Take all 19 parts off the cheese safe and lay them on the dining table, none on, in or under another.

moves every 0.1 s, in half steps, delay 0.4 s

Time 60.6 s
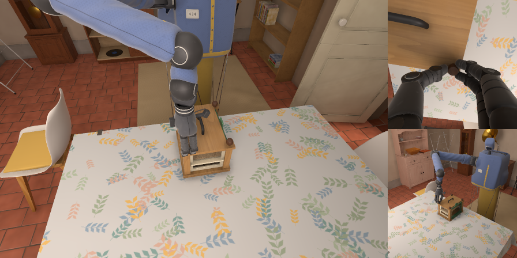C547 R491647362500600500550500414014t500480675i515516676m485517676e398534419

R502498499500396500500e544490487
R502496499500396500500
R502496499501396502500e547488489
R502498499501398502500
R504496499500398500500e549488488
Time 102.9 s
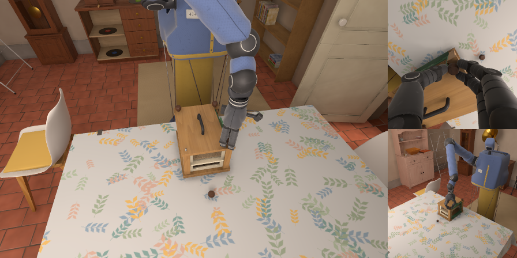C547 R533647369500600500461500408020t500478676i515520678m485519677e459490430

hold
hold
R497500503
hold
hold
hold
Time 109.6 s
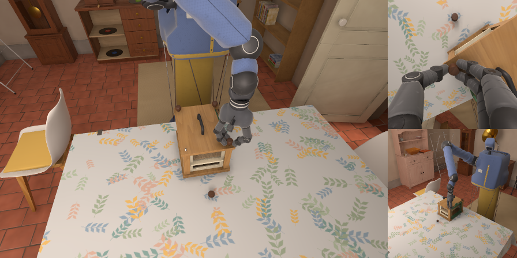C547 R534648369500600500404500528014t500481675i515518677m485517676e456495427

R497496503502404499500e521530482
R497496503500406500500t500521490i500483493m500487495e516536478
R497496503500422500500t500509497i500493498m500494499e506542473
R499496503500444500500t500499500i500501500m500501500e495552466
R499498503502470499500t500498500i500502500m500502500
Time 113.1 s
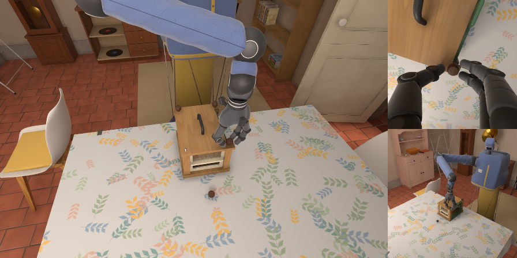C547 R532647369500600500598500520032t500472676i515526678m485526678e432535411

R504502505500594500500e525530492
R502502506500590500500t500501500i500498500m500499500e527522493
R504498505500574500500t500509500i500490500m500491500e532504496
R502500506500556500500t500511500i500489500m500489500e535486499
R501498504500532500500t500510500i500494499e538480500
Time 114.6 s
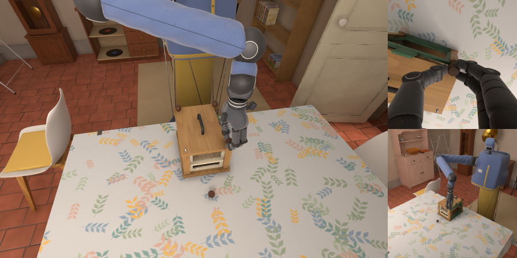C547 R533648369500600500542500409014t500481675i515516677m485517677e432536410

R501498502501400502500
R501498502500400500500e538490500
R501498502500402500500
R501498502500400500500
R503498501500400500500e544488500
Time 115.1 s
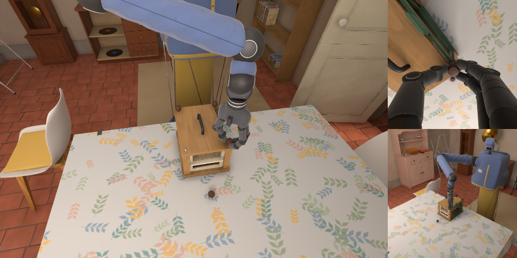C547 R532648369500600500594500466014t500481675i515517677m485517677e434529412

R503498501500400500500
R503498503500396500500
R503498503500396500500e549486503
R503498503500396500500
R503498503500396500500
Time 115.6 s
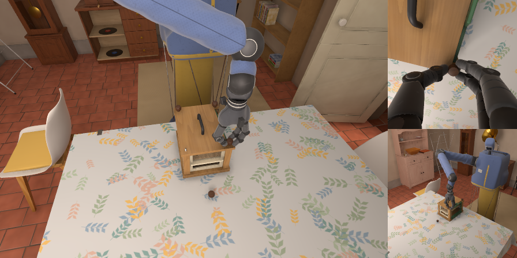C547 R532648368500600500579500561014t500481676i515517677m485517677e437520415

R503498503500396500500e554486505
R502498506500396500500
R502498506500394500500
R502498506500392500500e557488506
R502498506499390498500
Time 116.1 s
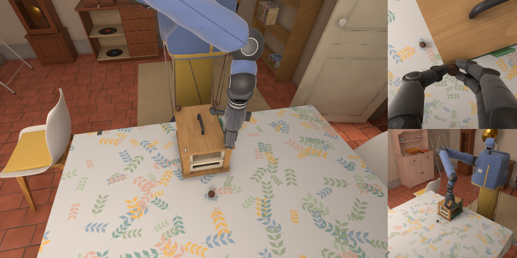C547 R533648368500600500505500600014t500481676i515516677m485517677e443509419

R502496506499390498500
R500496506500392500500e562492509
R500498506500390500500
R500496506500390500500
R499498504500396500500e561498507
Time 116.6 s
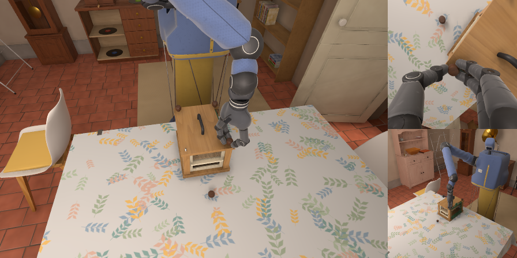C547 R533647368500600500419500559014t500481676i515516677m485517677e451499424

R499496504502402499500
R497496505502406499500e533522491
R497498505499406498500e515536480
R497498503499410498500t500518492i500485494m500487495e509538476
R497498503502428499500t500505498i500496499m500496499e504546469
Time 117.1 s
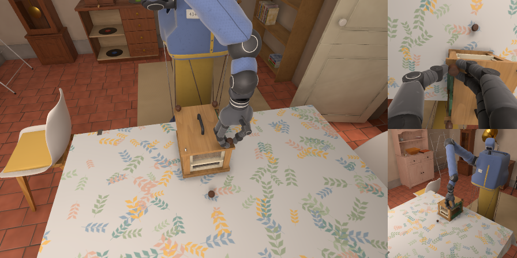C547 R534647369499600500409499458014t500481676i515517678m485517677e463489431

R499498503502452499500t500499500i500501500m500501500e497554465
R499498503500476500500t500498500i500502500m500502500
Rt500497500i500503500m500503500
Rt500497500i500505500m500504500
Rt500494500i500508500m500507500
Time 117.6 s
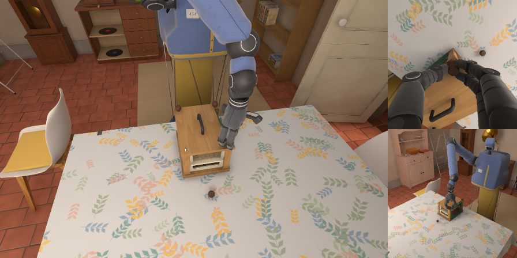C547 R533647369500600500458500409017t500479676i515518678m485519678e460490430

Rt500496500i500506500
R501502502500514500500i500503500m500503500e504552467
R501502502500554500500
R498502501500592500500
R498502501500606500500
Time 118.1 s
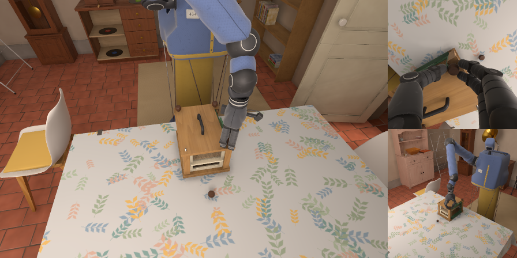C547 R533647369500600500461500408029t500474676i515525678m485524677e460490430

R501502502500606500500
R501502502500606500500m500500501
R501500502501606502500
R501502502501606502500t500499500
R501502502498606501500
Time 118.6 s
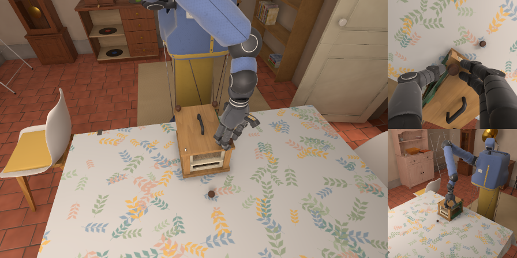C547 R534647369500600500409500459031t500473676i515526678m485526678e449500423

R499502503498606501500e506562473
R499502503501606502500
R501500502500604500500
R499502503500606500500
R498502501501604502500
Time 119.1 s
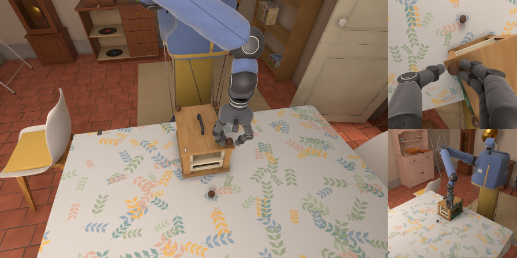C547 R534647368501600500410501544032t500472676i515526678m485526678e442512418

R499502503501602502500e518558479
R501502504499602503500
R499500504498602501500
R499500504500600500500e515554482
R497502505500600500500
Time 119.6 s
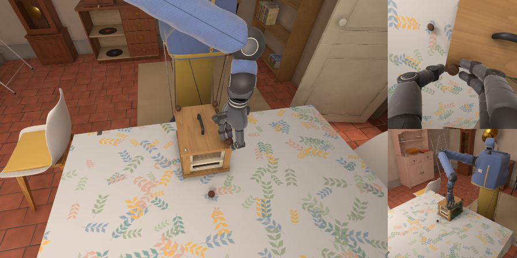C547 R533647368500600500494500600032t500472676i515526678m485526678e436522414

R501502504500602500500
R500504506501602502500
R499502504501602502500e523548486
R502502506500600500500
R501498504498600501500t500501501i500498500m500497500
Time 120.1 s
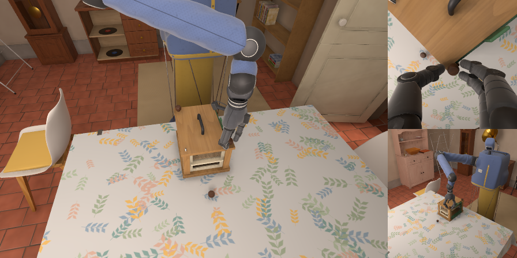C547 R532647368501600500576500565032t500472676i515526678m485526678e433531411

R500500506500582500500t500509501i500490500m500489500e529522492
R501502504500560500500t500512500i500488500m500489500e540486499
R501498504500534500500t500506500i500495500m500494500
Rt500503498i500499499m500497498e532506496
R501502504500502500500t500514494i500492496m500489495
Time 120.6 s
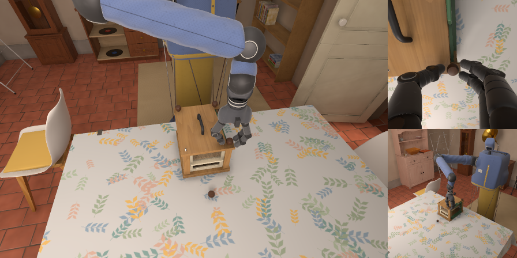C547 R532647369500600500598500482027t500474677i515524678m485523679e431537410

Rt500521491i500485494m500483493
R501500504500498500500
R501498504500470500500t500518492i500488495e540480501
R501498502500430500500t500516493i500489496m500487495e549458507
R501498502500410500500
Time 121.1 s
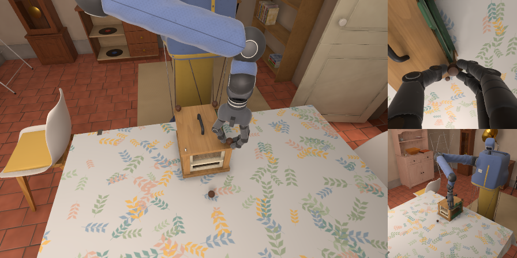C547 R532648369500600500594500467015t500480676i515517677m485518678e432533411

R501498502500410500500t500517493i500488496
R501498502500412500500i500489496
R501498502500406500500
R501498502500402500500t500516493
R501498504500400500500
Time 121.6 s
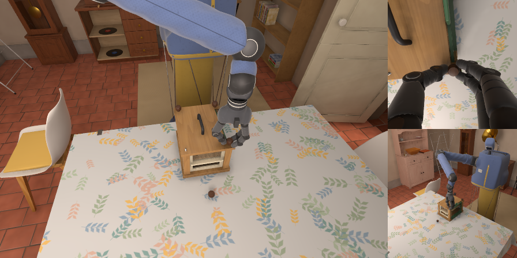C547 R532648368500600500599500515015t500480676i515517677m485517678e435523414

R501498504500396500500
R501498504500394500500e552486504
R501498504500394500500t500515494i500490496m500488496
R501498504500394500500
R501498504500394500500e556486504
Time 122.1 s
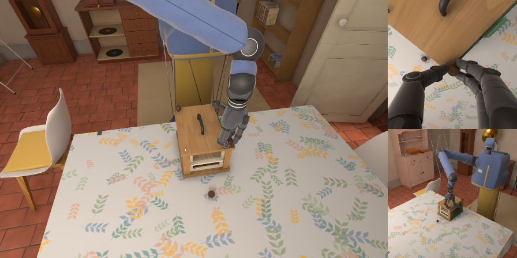C547 R533647368500600500542500591015t500480676i515517677m485517678e439516416

R501498504500394500500
R501498504500394500500
R501498504500392500500e559492506
R499498504500390500500
R499498504500390500500
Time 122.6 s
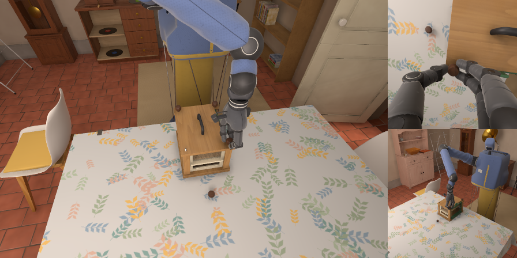C547 R533647368500600500457500590015t500480676i515517677m485517678e446505421

R499498504500388500500e565492510
R499496504500390500500
R499498504500396500500
R499498503502402499500
R499500503502404499500e534524489
